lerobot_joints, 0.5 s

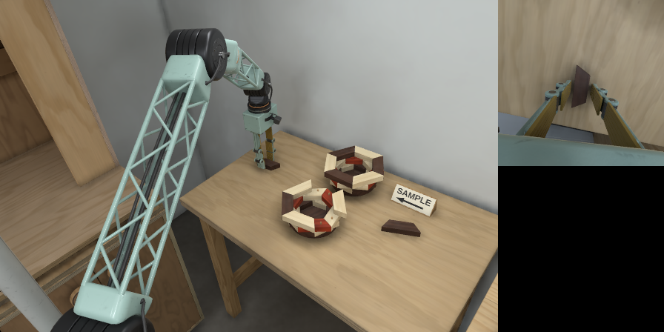R joints -27 58 71 0 51 111, 890 436 35, -1 0 -100, -99 -11 1, 53. Torso joints 155. Base. Camera 44 -459 927, 52 62 -60, 70 -71 -13
{"j1.pos": -26.9, "j2.pos": 57.5, "j3.pos": 71.4, "j4.pos": 0.0, "j5.pos": 51.4, "j6.pos": 110.7, "grip.pos": 30, "t1.pos": 154.9, "forward.pos": 0.0, "left.pos": 0.0, "turn_left.pos": 0.0}

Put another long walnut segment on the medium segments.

{"j1.pos": -26.9, "j2.pos": 57.8, "j3.pos": 71.5, "j4.pos": 0.0, "j5.pos": 50.9, "j6.pos": 110.2, "grip.pos": 16, "t1.pos": 155.0, "forward.pos": 0.0, "left.pos": 0.0, "turn_left.pos": 0.0}
